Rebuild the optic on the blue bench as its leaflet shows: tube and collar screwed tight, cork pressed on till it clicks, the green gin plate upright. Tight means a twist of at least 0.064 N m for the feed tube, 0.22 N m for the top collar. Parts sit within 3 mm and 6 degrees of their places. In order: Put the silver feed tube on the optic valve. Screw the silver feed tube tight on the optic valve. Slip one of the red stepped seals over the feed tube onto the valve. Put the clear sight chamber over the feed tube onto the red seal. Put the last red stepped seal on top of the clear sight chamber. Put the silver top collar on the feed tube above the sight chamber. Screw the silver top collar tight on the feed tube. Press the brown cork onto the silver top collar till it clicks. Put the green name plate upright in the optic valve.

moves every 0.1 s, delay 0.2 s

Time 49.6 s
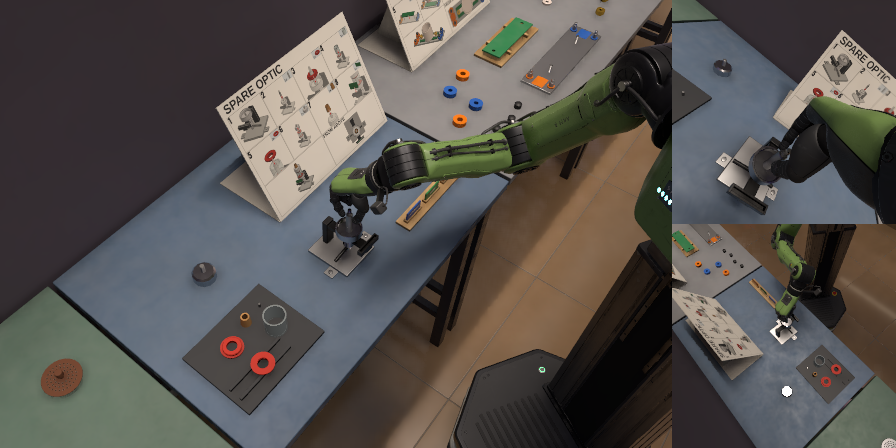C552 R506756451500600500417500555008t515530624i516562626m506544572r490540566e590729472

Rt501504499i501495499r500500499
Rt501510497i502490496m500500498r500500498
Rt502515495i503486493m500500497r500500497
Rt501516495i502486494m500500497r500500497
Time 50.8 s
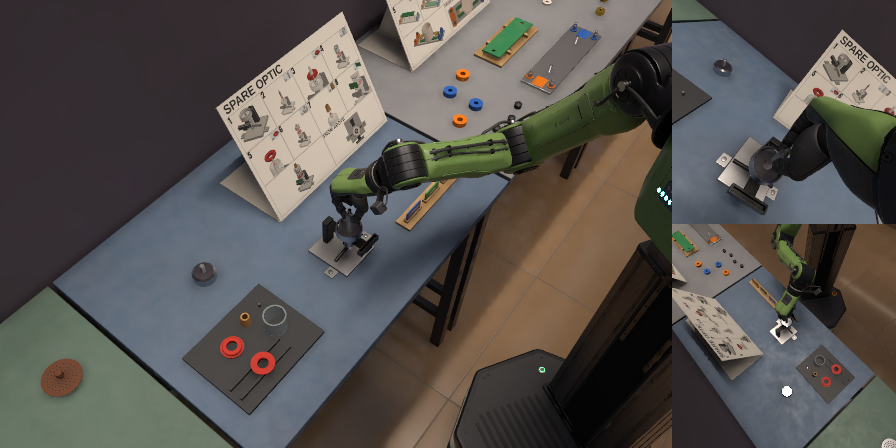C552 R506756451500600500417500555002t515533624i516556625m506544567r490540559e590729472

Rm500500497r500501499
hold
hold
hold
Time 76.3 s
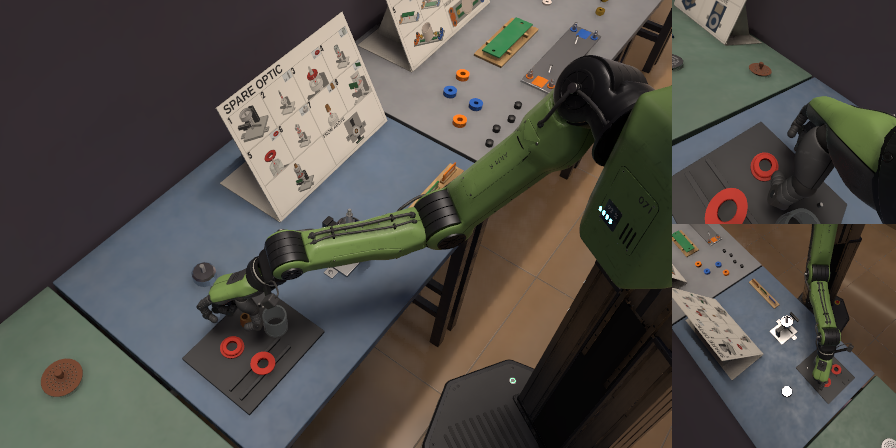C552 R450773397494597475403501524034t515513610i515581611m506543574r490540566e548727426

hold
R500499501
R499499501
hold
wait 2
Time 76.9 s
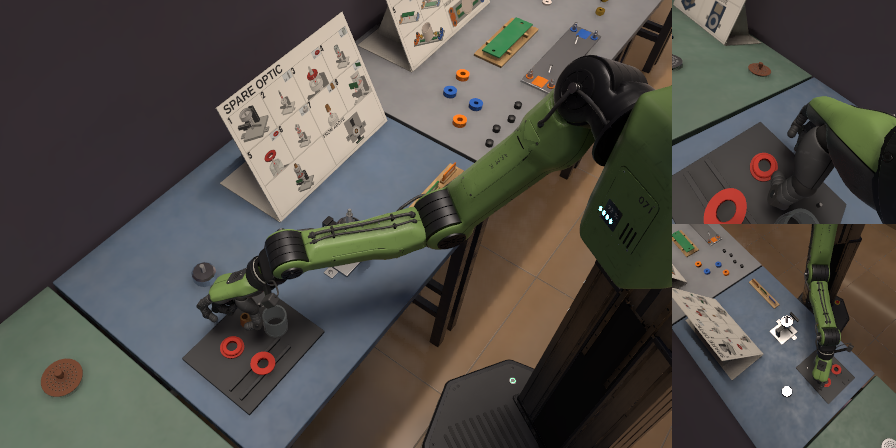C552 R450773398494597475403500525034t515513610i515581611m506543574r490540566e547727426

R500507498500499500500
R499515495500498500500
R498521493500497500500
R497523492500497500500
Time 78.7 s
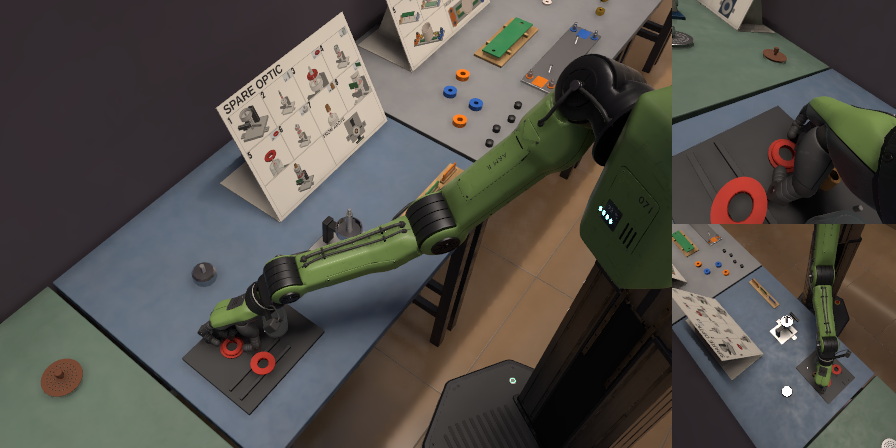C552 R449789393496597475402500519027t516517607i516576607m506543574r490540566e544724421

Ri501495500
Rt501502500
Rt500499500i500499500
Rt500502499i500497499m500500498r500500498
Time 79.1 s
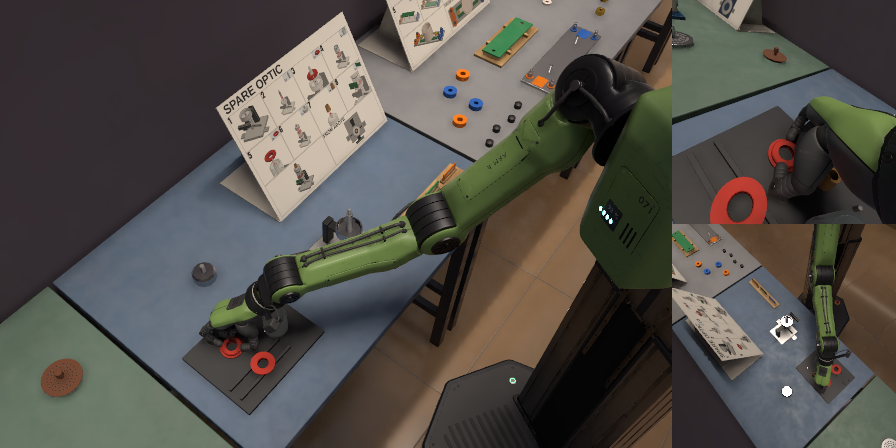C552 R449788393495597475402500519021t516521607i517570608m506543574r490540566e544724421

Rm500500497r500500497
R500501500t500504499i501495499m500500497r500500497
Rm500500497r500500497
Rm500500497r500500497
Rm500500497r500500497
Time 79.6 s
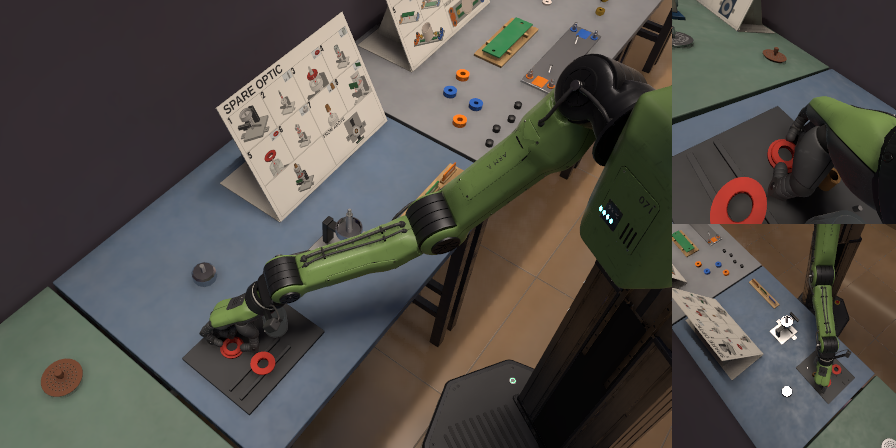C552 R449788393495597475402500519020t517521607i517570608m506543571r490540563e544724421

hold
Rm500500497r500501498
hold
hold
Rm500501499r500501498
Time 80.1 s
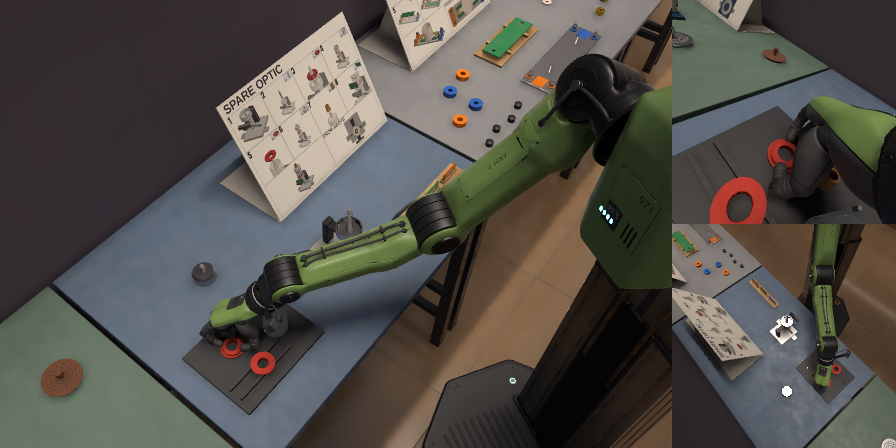C552 R449788393495597475402500519020t517521607i517570608m506543567r490541559e544724421

hold
hold
R500491500
R501481501500501500500
R506474508500503500500
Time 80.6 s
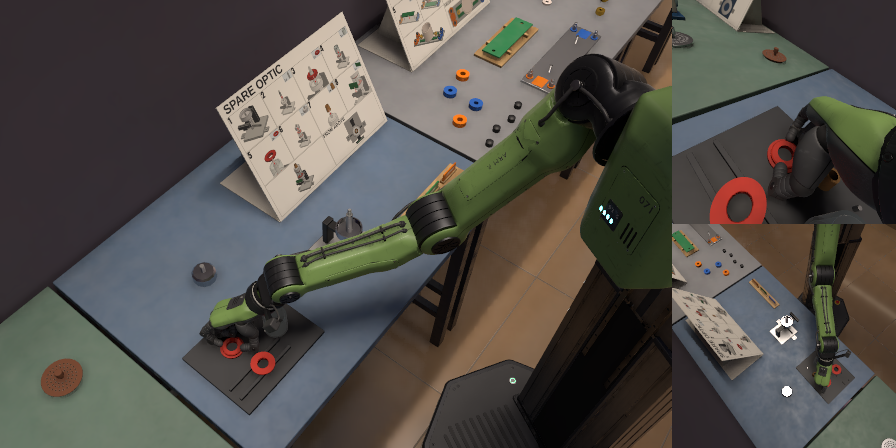C552 R449788393496597475402500519021t517521607i517570608m506544565r490542557e544724421

R513472516500505500500
R519469524500507500500
R523468528500509500500
R525468531500510500500
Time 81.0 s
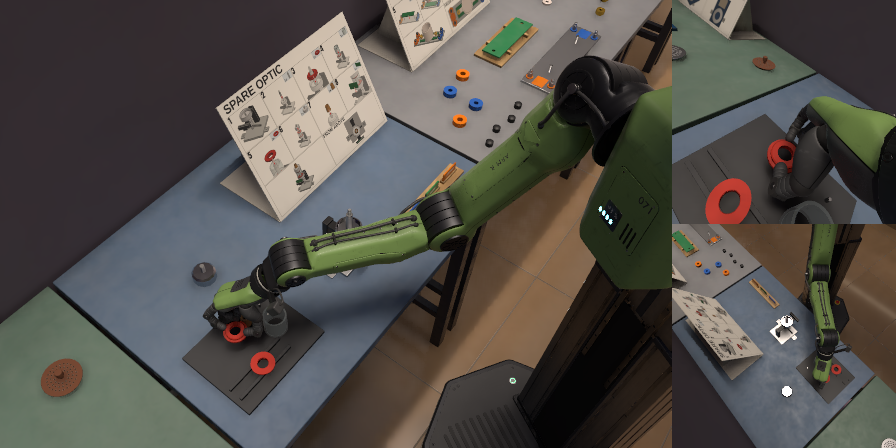C552 R452777398494597475403500524021t517521607i517570608m506544565r490542557e549728426

R525468531500511500500
R525467532500512499500
R525467532500513499500
R525467532500515499500
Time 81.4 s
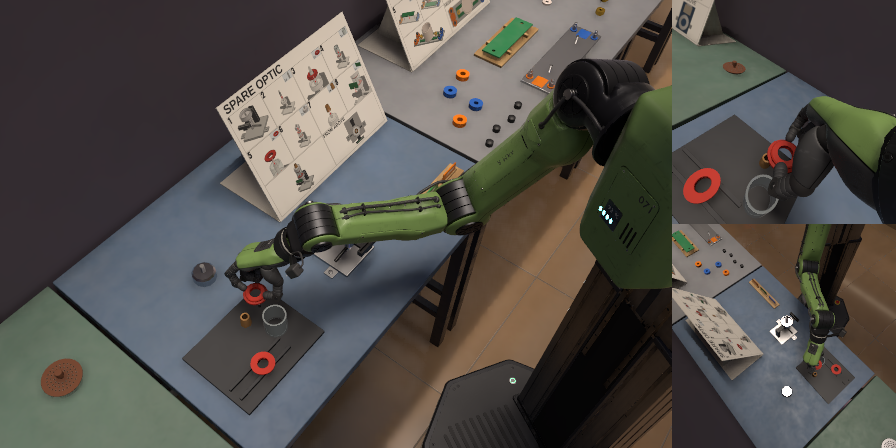C552 R462763411490596476408500538021t517521607i517570608m506544565r490542557e558732438

R525467532500516500500
R524468531500517500500
R522470529500517499500
R520473527500517499500
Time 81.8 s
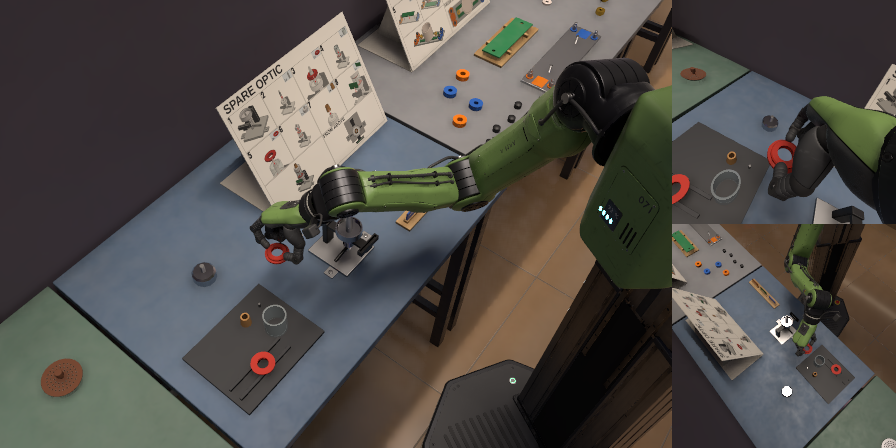C552 R473749425484596478418500557021t517521607i517570608m506544565r490542557e562732451

R518476524500517499500
R513482518500513499500
R509487512500509499500
R504494507500505500500
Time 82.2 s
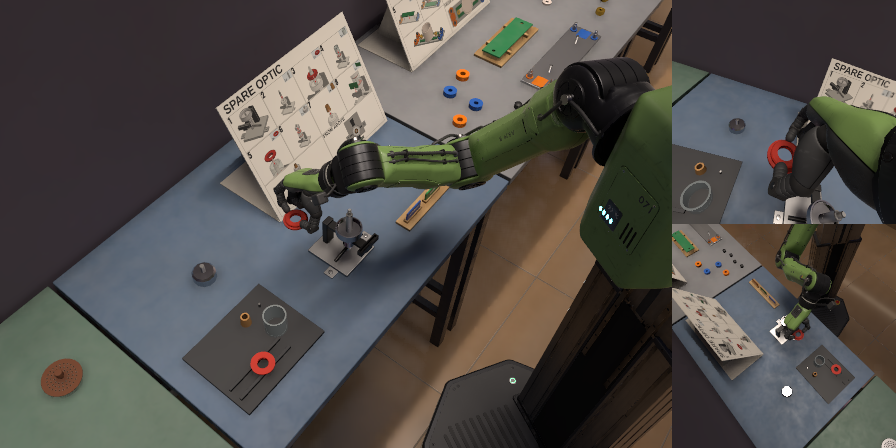C552 R481738436480596482434500575021t517521607i517570608m506544565r490542557e562728461

hold
hold
R500500500500500499500
hold
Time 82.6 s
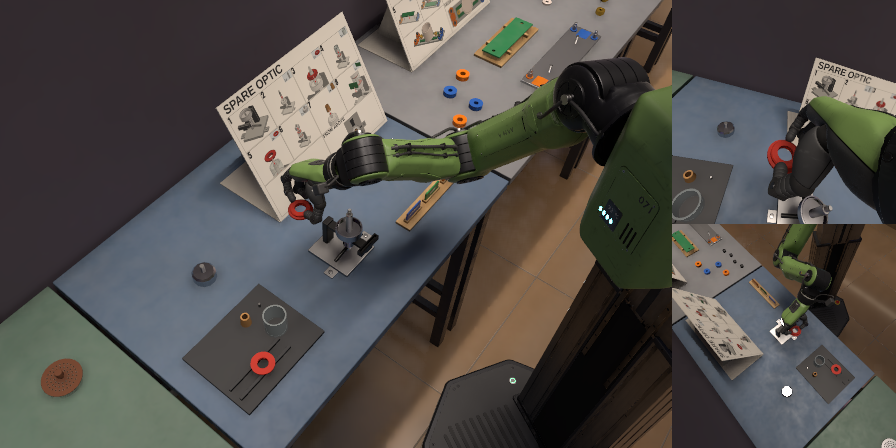C552 R482736438479596484439500579021t517521607i517570608m506544565r490542557e561726464

hold
B499500500
B490500500
B476500500
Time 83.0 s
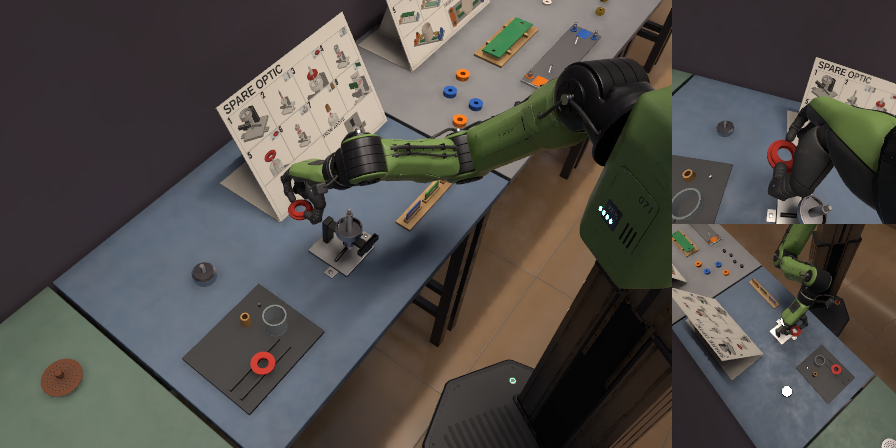C552 R482736438480597484439500579021t517521607i517570608m506544565r490542557e561726463

R503498501 B462500500
B457500500
B462500500
B475500501
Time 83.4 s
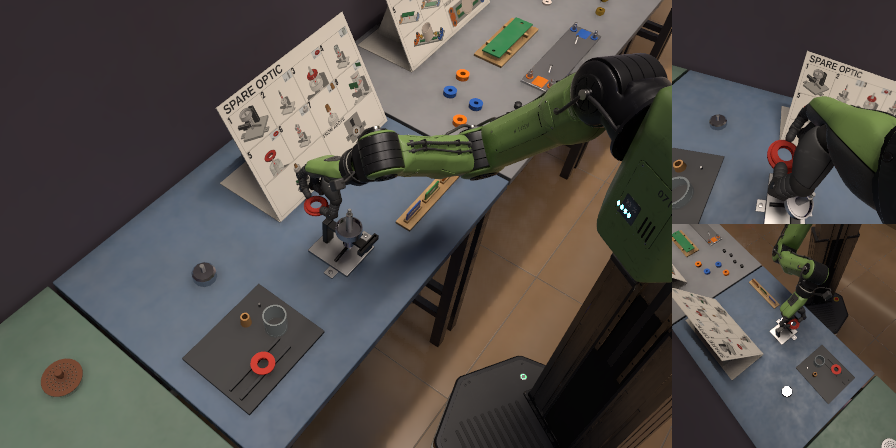C552 R493736442480597484439500579021t517521607i517570608m506544565r490542557e569726466

hold
hold
hold
hold
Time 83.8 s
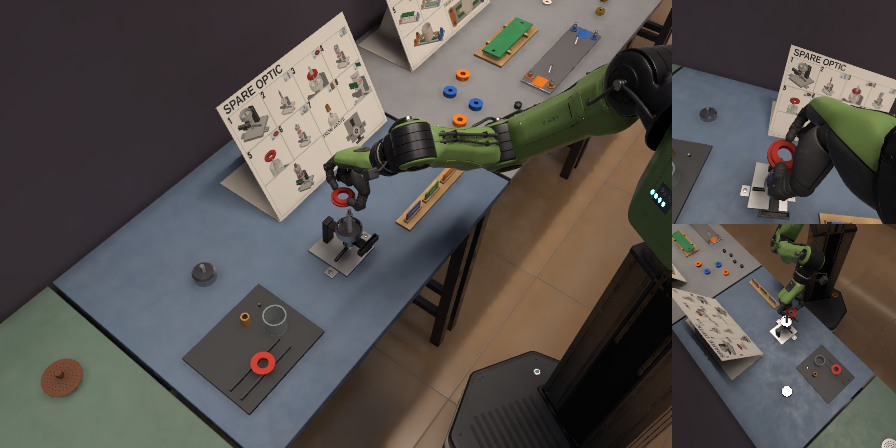C552 R501736445480597484439500579021t517521607i517570608m506544565r490542557e580726470

hold
hold
hold
hold
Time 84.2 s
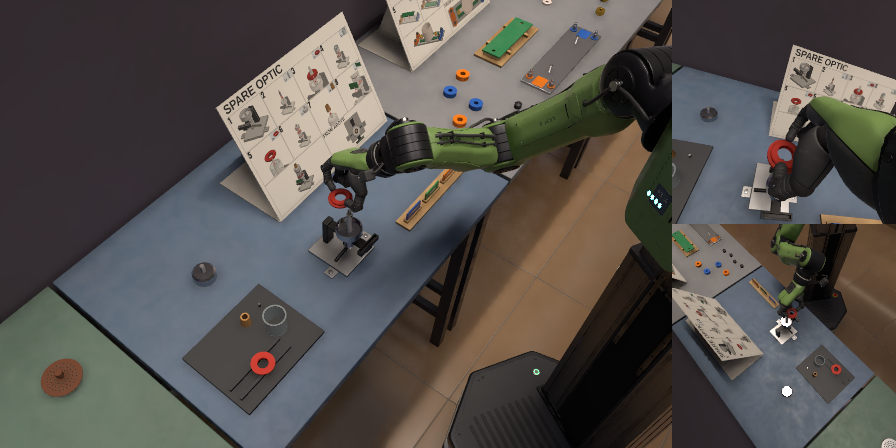C552 R501736445480597484439500579021t517521607i517570608m506544565r490542557e579726470

R503507504500501500500
R508515509500503500500
R511523513500504500500
R510526513500503500500
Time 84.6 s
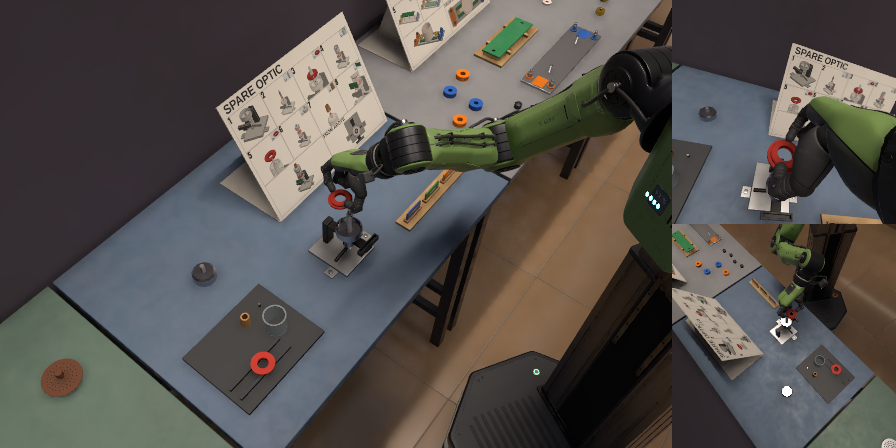C552 R502738446480597485440500580021t517521607i517570608m506544565r490542557e580726471

R507524509
R504518505500499500500
R501510501
hold
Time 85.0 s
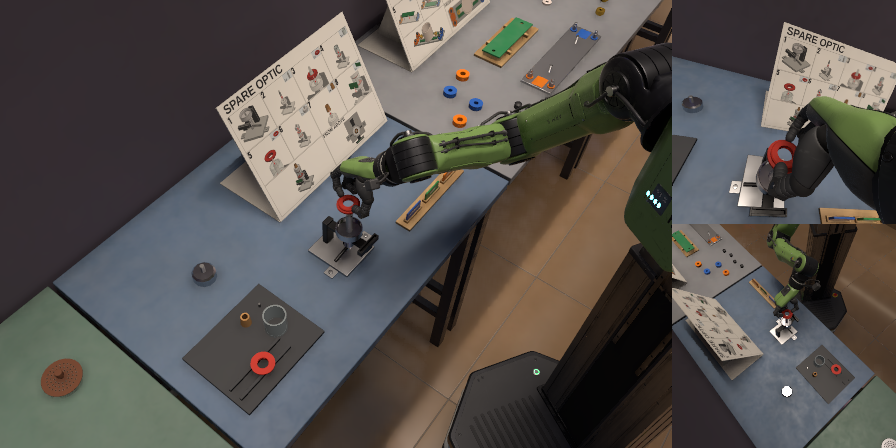C552 R505748451479597485443501582021t517521607i517570608m506544565r490542557e588726476

hold
hold
R502507500500498500500
R502514500500496500500
R502522500500494500500
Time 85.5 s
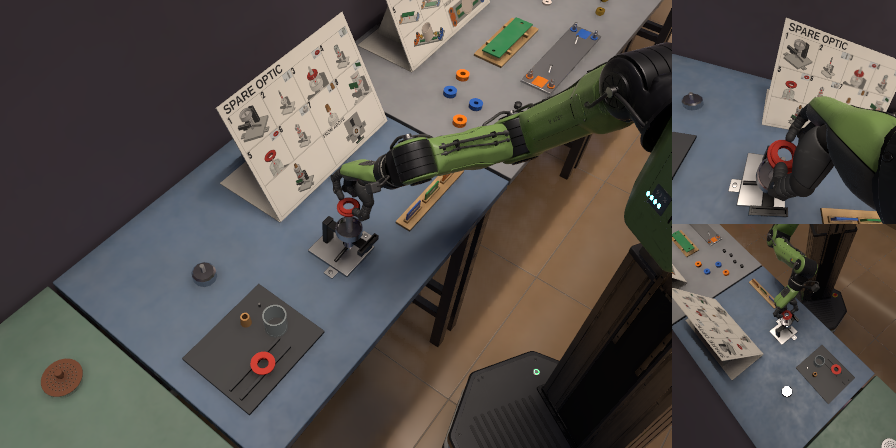C552 R505750451479597485442500581021t517521607i517570608m506544565r490542557e589727477

R501525500500493500500
R500524500500493500500
R500519500500494501500
R500513500500496501500
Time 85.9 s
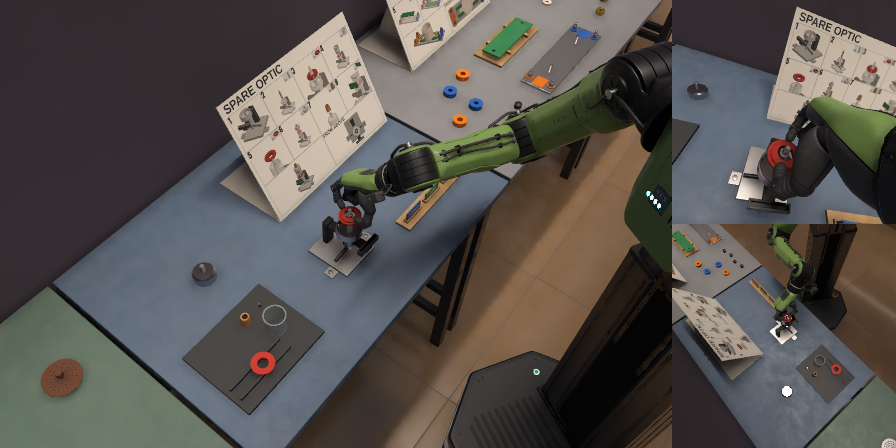C552 R506758451481597483436500577021t517521607i517570608m506544565r490542557e594727478

R500509500500498500500
R500505500500499500500
hold
hold
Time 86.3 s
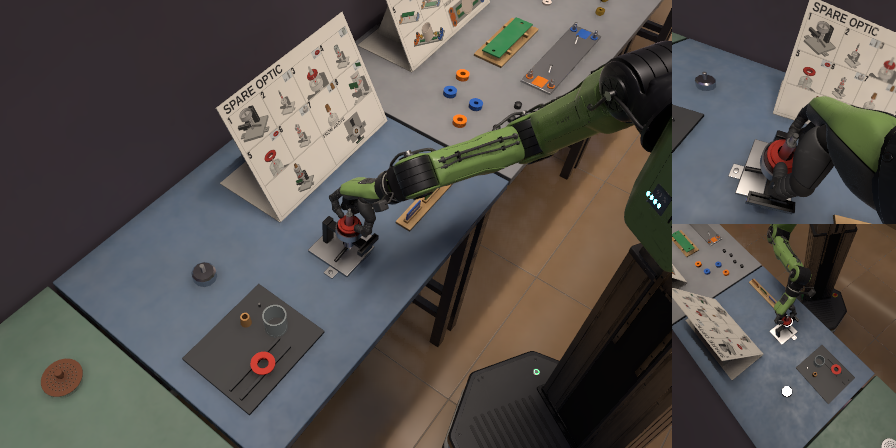C552 R506764451482597482431500572021t517521607i517570608m506544565r490542557e597728478

hold
R500499499t499502500i500497499
Rt499500500i500499500
R500499499t500498500i500502500
Rt500497500i500503500
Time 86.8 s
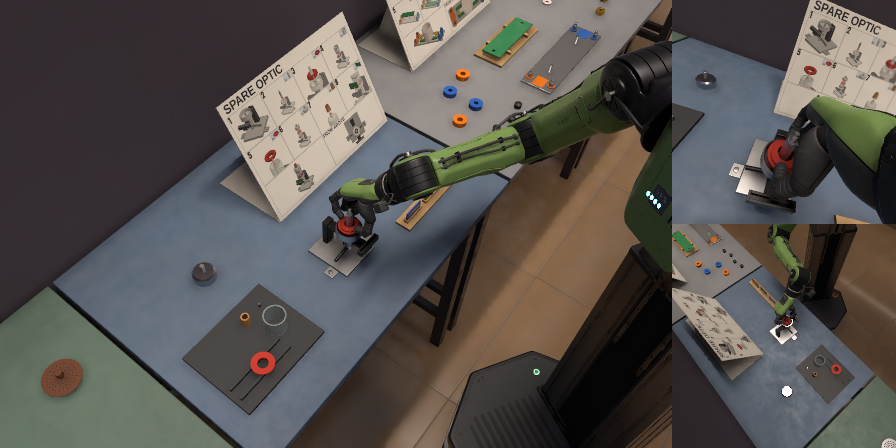C552 R506764451481597482431500572021t516521607i517570608m506544565r490542557e597728478

Rt499495500i499507500m500500501r500500501
R500498500t498491505i498511505m500499505r500499505
R500488500500503500500t499493505m500499507r500498506
R499476500500507500500m500500506r500498506
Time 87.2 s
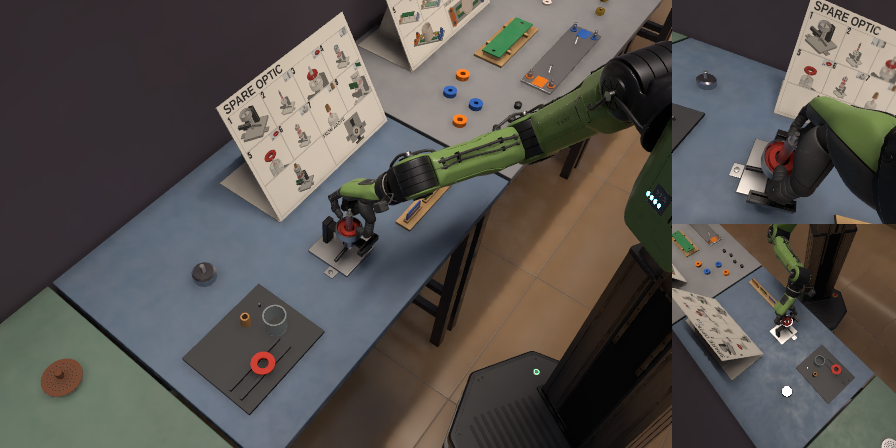C552 R506764451481597482431500572028t516517608i516575609m506544565r490542557e597728478

R497464497500509500500m500500504r500499504
R493461493499508501500r500500503
R484479483496499504500m500500502
R475501472494490507500
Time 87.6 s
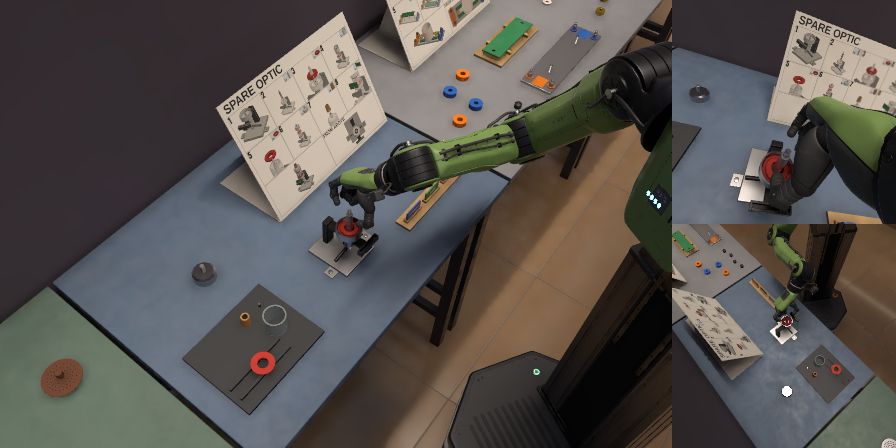C552 R505753450479596483438500578037t515511612i515582613m506544573r490540565e593727478

R469513466492487509500
R466515463491488510500
R465516462490490510500
R465517461490491510500
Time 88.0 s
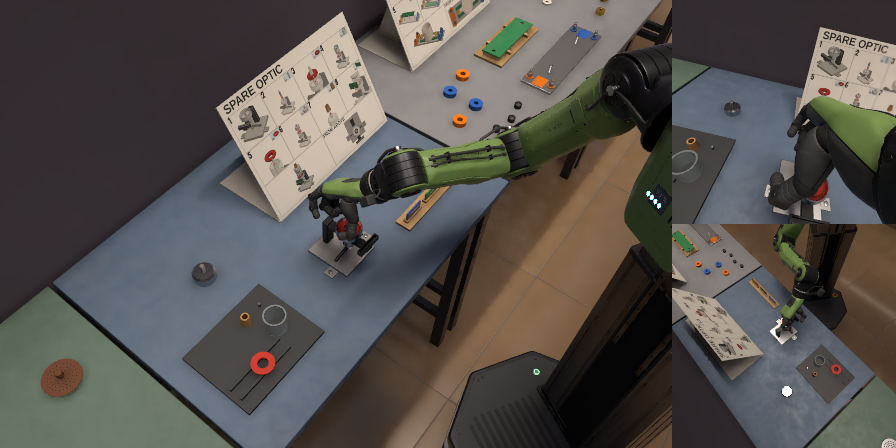C552 R494753438473592471429501570037t515511612i515583613m506544574r490540566e588730470

R466518462491493509500
R469520465492494507500
R478520473495495505500
R487518483497496503500
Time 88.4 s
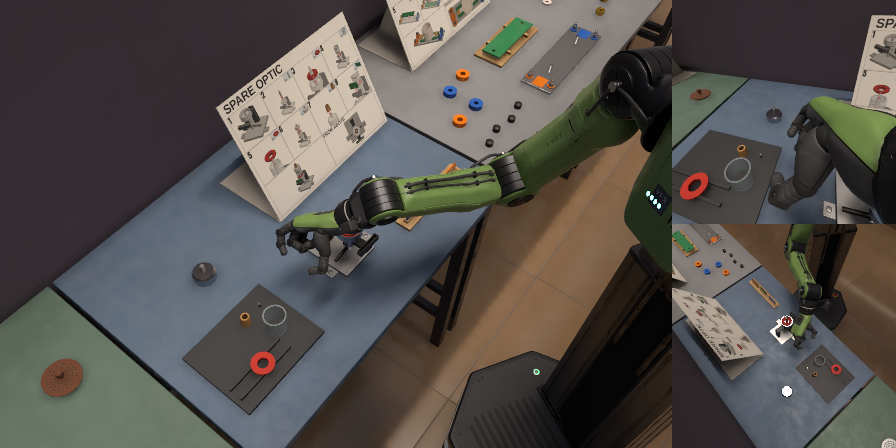C552 R479759421466583456421500561037t515511612i515583613m506544574r490540566e585734456

R495511492
R499504498
R500501500500500500500
hold
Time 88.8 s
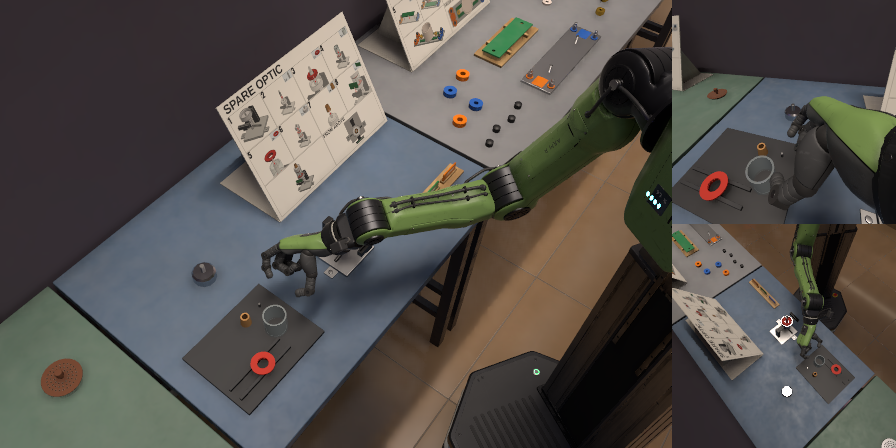C552 R474765415466580451418500557037t515511612i515583613m506544574r490540566e582734448

hold
Rt501498503i500503504
Rt501492508i499510509
Rt500485511i500518510
Rt499482507i501517505
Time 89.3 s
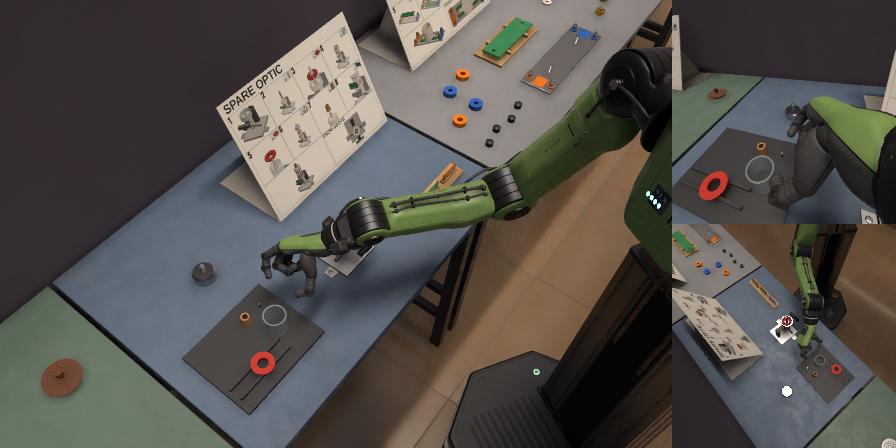C552 R474766415466580451418500557040t516510614i515585616m506544574r490540566e581734448

Rt499486502i501508502
Rt501493500i500504500
Rt500496500
Ri500501500
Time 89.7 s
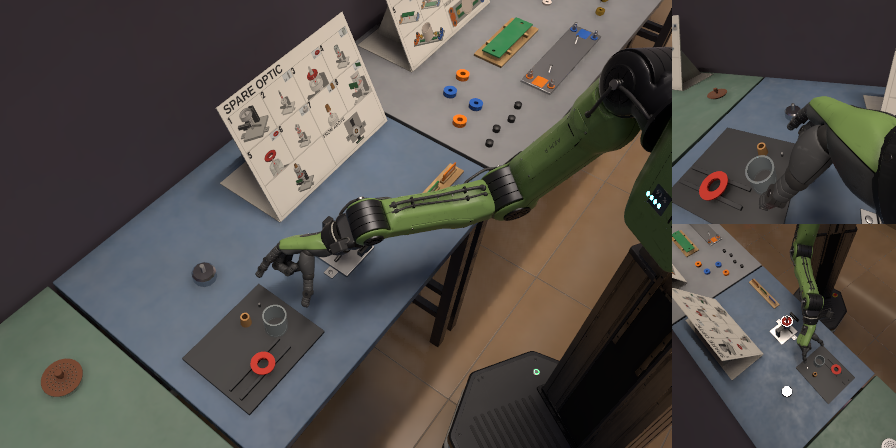C552 R474766415466580451418500557069t515490623i515604624m506544574r490540566e581734448

R500501499t499507501i500497501
R498508494500498500500t500516501i500488501
R494516488500497500500t500516501i500489501
R492522485500496500500t500512500i500488500
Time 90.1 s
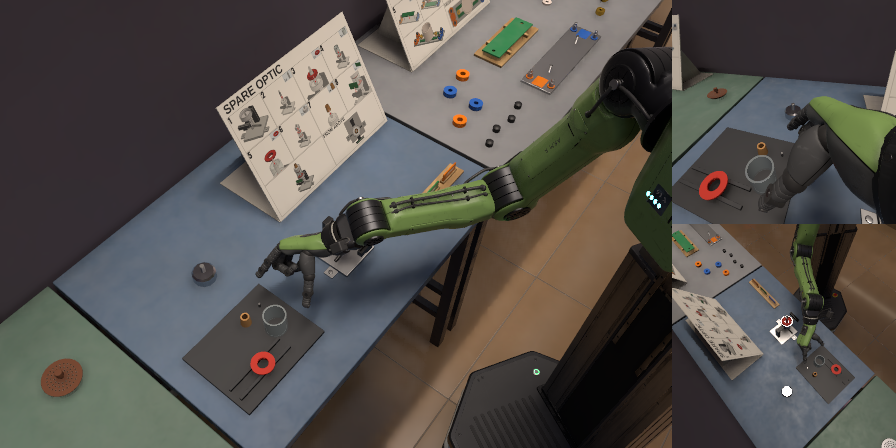C552 R474766414466580451418500557066t515492624i515603625m506544574r490540566e581734448

R491523484500496500500i500495500
R492520487500497500500i500495500
R494514491500498500500t500504500i500497500
R497508495t500508500i500494500m500500497r500500498
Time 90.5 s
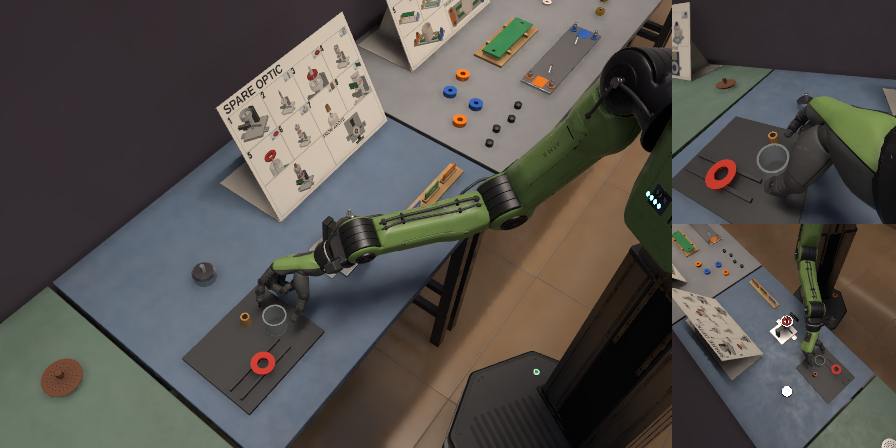C552 R471775408469580449415500552044t515507624i515589625m506544574r490540566e579734442

Rt500499500i500499500m500499500r500500501
Rt500497500m500500501r500500501
hold
Rt500503500i500496500
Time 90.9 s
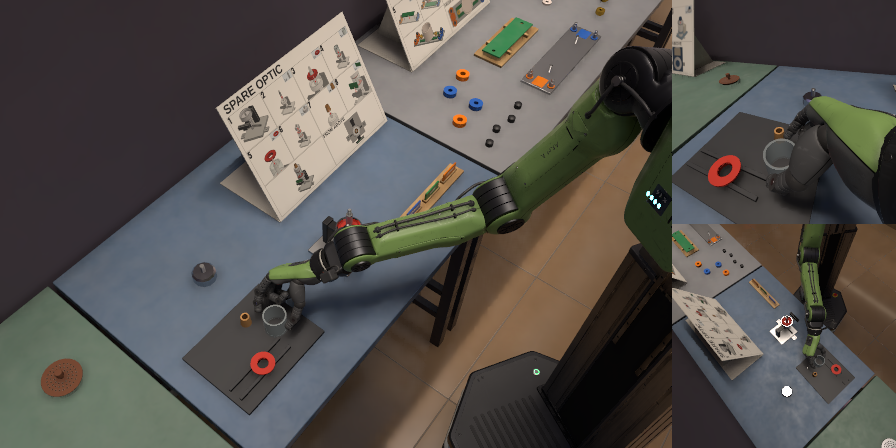C552 R470778406470580449414500551038t515511624i515585625m506543573r490540566e577733439

Rt500505500i500495500
Rt500505500i500495500
Rt500504500i500495500
Rt500503500i500495500
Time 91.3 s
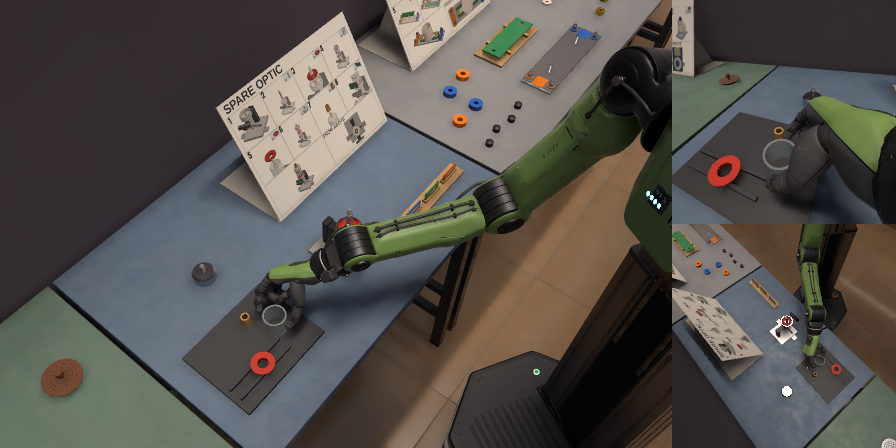C552 R470778406470580449414500551036t515512624i515582625m506544575r490540566e577733439

Rt500503500i500495500
Rt500504500i500495500
Rt500504500i500495500
Rt500502500i500497500
